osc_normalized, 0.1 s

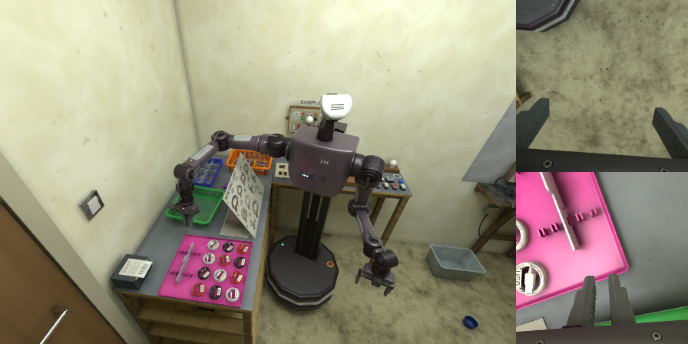R 495 -506 904, 24 9 -97, 6 -100 -7, 13. L 324 368 780, 0 0 -100, 0 100 0, 110. Base. Camera 1045 167 1818, -72 -37 -59, -46 89 0

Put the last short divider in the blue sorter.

[0.150, 0.087, -0.009, -0.024, 0.009, 0.123, 0.76, 0.000, 0.000, 0.000, 0.000, 0.000, 0.000, -1.00, 0.000, 0.000, 0.000]
